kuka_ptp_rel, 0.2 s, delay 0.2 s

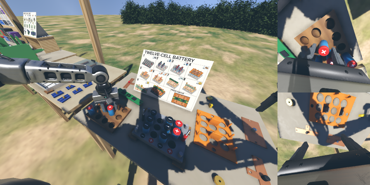R joints 128 79 -121 107 -82 94 -71, 380 -401 182, 0 0 -100, 99 12 0, 110. L joints 98 54 -112 111 89 -74 82, 410 236 64, 0 0 -100, -45 89 0, 50. Torso joints 428. Base. Head 12 41. Camera 123 17 460, 74 16 -65, 21 -98 0

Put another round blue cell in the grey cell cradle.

L: PTP_REL {A1 -0.10, A2 -0.11, A3 0.01, A4 -0.20, A5 0.16, A6 -0.03, A7 -0.18}
L: GRIP(14.3)
